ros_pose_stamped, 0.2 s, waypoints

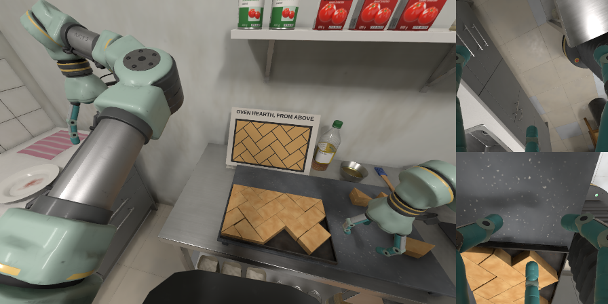R 395 -360 137, 3 3 -100, -86 51 -1, 76, tips 0 -46 147, 40 23 147, -40 23 147. L 485 433 380, 0 0 -100, 0 -100 0, 142, tips 0 82 147, 71 -41 147, -71 -41 147. Base. Camera 111 11 631, 77 11 -63, 14 -99 0
right_pose: {position: {x: 0.3950, y: -0.3602, z: 0.1366}, orientation: {x: -0.495, y: 0.869, z: 0.007, w: 0.021}}
right_gripper: {position: 0.0758}
right_thumb: {thumb_x: 0.0000, thumb_y: -0.0457, thumb_z: 0.1469}
right_index: {index_x: 0.0395, index_y: 0.0228, index_z: 0.1470}
right_middle: {middle_x: -0.0402, middle_y: 0.0232, middle_z: 0.1467}
left_pose: {position: {x: 0.4851, y: 0.4330, z: 0.3795}, orientation: {x: -1.000, y: 0.000, z: 0.001, w: 0.000}}
left_gripper: {position: 0.1421}
left_thumb: {thumb_x: 0.0000, thumb_y: 0.0820, thumb_z: 0.1466}
left_index: {index_x: 0.0711, index_y: -0.0410, index_z: 0.1465}
left_middle: {middle_x: -0.0711, middle_y: -0.0410, middle_z: 0.1465}
base: {forward: 0.0000, left: 0.0000, turn_left: 0.000}

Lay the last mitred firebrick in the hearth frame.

right_pose: {position: {x: 0.4004, y: -0.4083, z: 0.1360}, orientation: {x: -0.643, y: 0.766, z: 0.002, w: 0.015}}
right_gripper: {position: 0.0767}
right_thumb: {thumb_x: 0.0000, thumb_y: -0.0467, thumb_z: 0.1469}
right_index: {index_x: 0.0405, index_y: 0.0228, index_z: 0.1470}
right_middle: {middle_x: -0.0401, middle_y: 0.0235, middle_z: 0.1466}
left_pose: {position: {x: 0.4851, y: 0.4335, z: 0.3794}, orientation: {x: -1.000, y: 0.000, z: 0.000, w: 0.000}}
base: {forward: 0.0000, left: -0.0001, turn_left: -0.001}
